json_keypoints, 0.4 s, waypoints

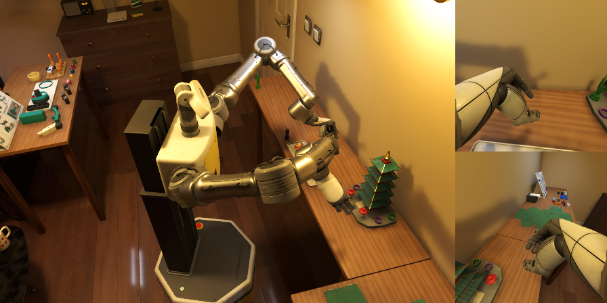R 637 -132 973, 46 18 -87, 36 -93 -1, 22, tips 15 31 134, 25 70 135, 6 69 135, -11 43 72. L 612 292 891, 35 -36 -86, -72 -69 0, 18, tips 15 -27 134, 16 -75 135, 7 -47 80, -11 -44 71. Base. Camera 424 -972 1995, -17 71 -68, 98 16 -8
{"right": {"points": [581.8, -154.3, 1076.9, 629.8, -112.5, 973.0, 645.0, -151.9, 972.7], "thumb": [15.4, 31.4, 133.7], "index": [25.3, 70.0, 135.1], "middle": [6.4, 69.5, 134.8], "ring": [-10.6, 43.1, 71.6]}, "left": {"points": [570.7, 335.4, 994.6, 598.6, 278.7, 890.8, 626.0, 305.0, 890.8], "thumb": [14.6, -26.7, 134.1], "index": [16.5, -75.1, 135.4], "middle": [6.8, -46.6, 80.0], "ring": [-10.6, -43.7, 71.2]}, "base": [0.0, 0.0, 0.000]}

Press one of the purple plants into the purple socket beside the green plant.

{"right": {"points": [581.6, -153.9, 1076.9, 629.7, -112.2, 973.0, 644.8, -151.6, 972.8], "thumb": [15.7, 30.9, 133.7], "index": [25.3, 69.9, 135.0], "middle": [6.4, 69.4, 134.6], "ring": [-10.7, 43.1, 71.6]}, "left": {"points": [477.9, 451.0, 1015.4, 498.3, 391.8, 911.3, 528.4, 414.5, 911.1], "thumb": [14.5, -26.9, 134.0], "index": [16.4, -75.0, 135.6], "middle": [7.0, -46.5, 79.6], "ring": [-10.6, -43.7, 71.3]}}
